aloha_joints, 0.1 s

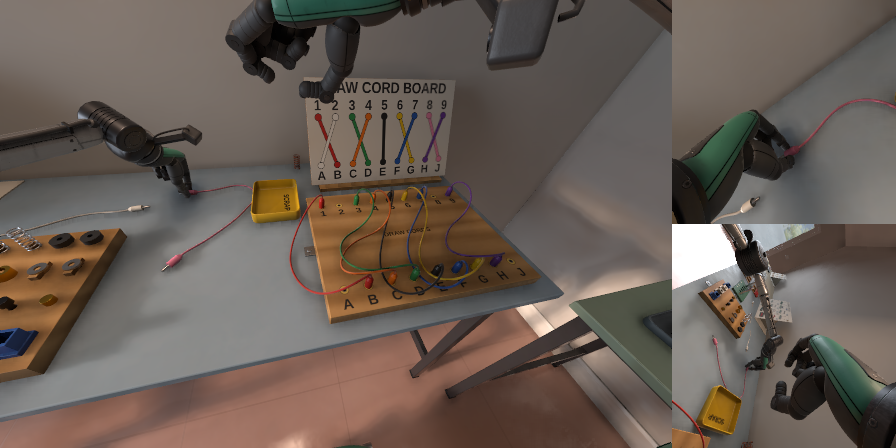R joints 126 55 -75 117 107 -47 -27, 500 -20 1101, 54 28 -79, -1 95 32, 13, tips 17 27 107, 17 67 107, 7 44 74, -10 40 66, -21 39 60. L joints 110 39 -99 68 72 -54 42, 744 243 818, 1 -1 -100, -100 -8 0, 0, tips 15 -35 124, 16 -57 126, 7 -44 66, -10 -41 58, -21 -40 53. Torso joints 129. Base. Camera 214 -18 1165, 71 -18 -69, -19 -98 6
[1.922, 0.677, -1.734, 1.184, 1.250, -0.947, 0.736, 0.00, 0.015, -0.035, 0.124, 0.016, -0.057, 0.126, 0.007, -0.044, 0.066, -0.010, -0.041, 0.058, -0.021, -0.040, 0.053, 2.191, 0.964, -1.317, 2.039, 1.873, -0.826, -0.479, 0.14, 0.017, 0.027, 0.107, 0.017, 0.067, 0.107, 0.007, 0.044, 0.074, -0.010, 0.040, 0.066, -0.021, 0.039, 0.060, 0.129, 0.000, 0.000, 0.000]

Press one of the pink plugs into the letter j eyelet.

[1.943, 0.707, -1.708, 1.230, 1.267, -0.960, 0.717, 0.00, 0.017, -0.047, 0.120, 0.018, -0.045, 0.122, 0.007, -0.044, 0.063, -0.010, -0.041, 0.058, -0.021, -0.041, 0.052, 2.192, 0.965, -1.317, 2.040, 1.873, -0.826, -0.479, 0.14, 0.017, 0.026, 0.106, 0.017, 0.067, 0.107, 0.007, 0.043, 0.073, -0.010, 0.040, 0.066, -0.021, 0.039, 0.059, 0.129, 0.000, 0.000, 0.000]
